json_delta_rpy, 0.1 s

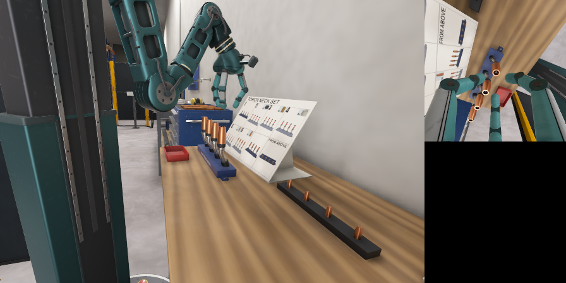R 246 260 246, -1 0 -100, -85 -53 1, 44, tips 0 -31 153, 26 15 153, -26 15 153. Base. Camera 415 -341 283, -32 91 -26, 94 34 4

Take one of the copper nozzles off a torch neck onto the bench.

{"base": {"forward": -0.5, "left": 0.0, "turn_left": 0.0}}
